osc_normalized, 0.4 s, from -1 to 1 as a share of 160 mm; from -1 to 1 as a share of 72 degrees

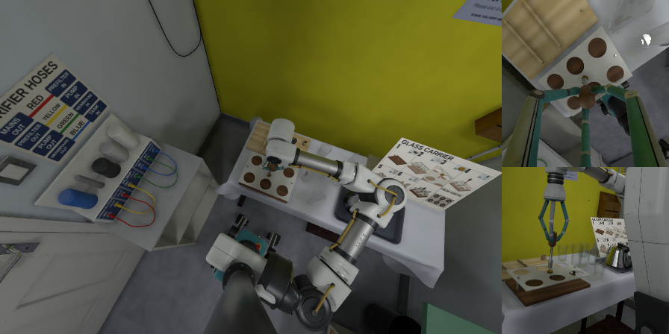R 454 86 204, 0 0 -100, -88 -47 0, 25, tips 0 -17 198, 17 10 199, -17 10 199. Base. Camera 135 23 994, 31 18 -93, 48 -88 0

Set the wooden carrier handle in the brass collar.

[0.001, -0.004, -0.049, 0.000, 0.000, 0.000, 0.89, 0.000, 0.000, 0.000, 0.000, 0.000, 0.000, 0.000, 0.000, 0.000, 0.000, 0.000, 0.000]
